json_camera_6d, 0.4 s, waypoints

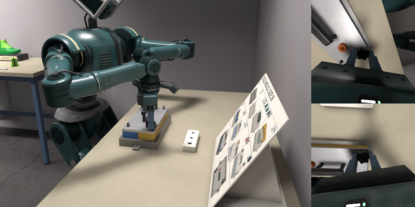R -16 72 1008, 2 95 32, 2 32 -95, 33. L -51 -2 1226, 2 95 32, -53 -27 81, 33. Base. Camera 484, -2 -95 -33
{"right": {"position": [-0.016, 0.072, 1.008], "rotation": [1.000, -0.024, 0.010, 0.018, 0.322, -0.947], "gripper": 0.033}, "left": {"position": [-0.051, -0.002, 1.226], "rotation": [-0.848, 0.185, -0.497, -0.530, -0.266, 0.805], "gripper": 0.033}, "base": [0.000, 0.000, 0.000]}

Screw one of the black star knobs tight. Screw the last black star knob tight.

{"right": {"position": [-0.019, 0.072, 1.008], "rotation": [0.645, 0.234, -0.728, -0.764, 0.227, -0.604], "gripper": 0.022}, "left": {"position": [-0.049, -0.002, 1.227], "rotation": [-0.947, -0.090, 0.309, 0.321, -0.311, 0.895], "gripper": 0.022}, "base": [0.000, 0.000, 0.000]}
